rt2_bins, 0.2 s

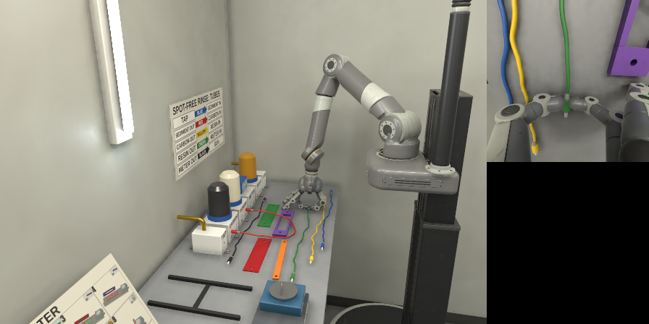R 409 -187 804, 6 -5 -100, 100 3 6, 5, tips 0 -17 157, 30 114 166, 0 12 159, -30 119 162. Base. Camera 229 1478 1570, 27 -91 -30, -96 -28 -3

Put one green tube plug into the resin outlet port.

0 128 128 129 128 128 128 255 128 130 128 128 125 130 128 127 128 128 123 131 128 128 128
